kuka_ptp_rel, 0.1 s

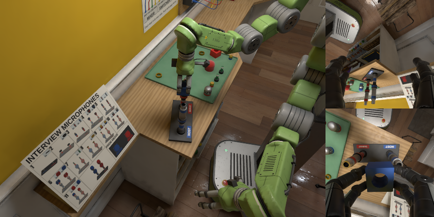R joints -38 22 36 59 106 164 47, 486 117 268, -1 -1 -100, -12 99 -1, 46, tips 19 -31 146, 18 31 146, -18 31 146, -18 -31 146. L joints 69 -7 57 51 135 161 -101, 304 503 181, 26 -42 -87, 85 52 0, 126, tips 18 74 147, 18 -74 147, -18 -74 147, -18 74 147. Torso joints 839. Base. Camera 435 830 946, 12 -64 -76, -98 -20 0

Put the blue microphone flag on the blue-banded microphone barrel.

R: PTP_REL {A1 -1.30, A2 2.36, A3 -3.21, A4 0.56, A5 1.12, A6 -1.25, A7 2.91}
R: GRIP(31.1)
